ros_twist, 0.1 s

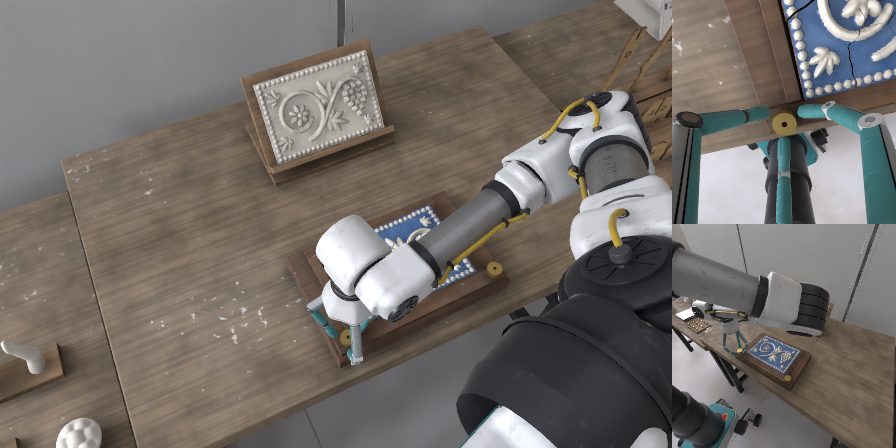R 313 -176 61, 0 0 -100, -88 -48 0, 37, tips 0 -25 199, 22 12 200, -22 13 199. Base. Camera 51 97 997, 40 -37 -84, -68 -73 0

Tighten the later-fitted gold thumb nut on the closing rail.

twist: {linear: {x: 0.000, y: -0.004, z: 0.003}, angular: {x: 0.00, y: -0.01, z: 1.47}}
gripper: {position: 0.037}
thumb: {thumb_x: 0.000, thumb_y: 0.000, thumb_z: 0.000}
index: {index_x: 0.000, index_y: 0.000, index_z: 0.000}
middle: {middle_x: 0.000, middle_y: 0.000, middle_z: 0.000}
cmd_vel: {linear: {x: 0.000, y: 0.000}, angular: {z: 0.00}}
